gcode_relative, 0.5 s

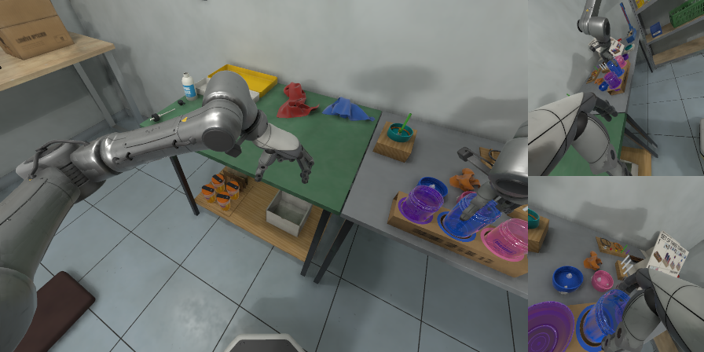R 441 -535 129, 0 0 -100, 34 -94 0, 70, tips 12 8 134, 26 95 136, 7 95 135, -11 46 60. L 495 -46 191, 0 0 -100, -9 100 0, 96, tips 9 5 134, 26 -107 135, 7 -107 136, -11 -43 71. Base. Camera 133 -3 607, 66 0 -75, 0 -100 0

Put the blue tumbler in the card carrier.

T1 G91 G1 X0.0 Y-0.2 Z-27.8 A0.0 B0.0 C0.0 S55.5
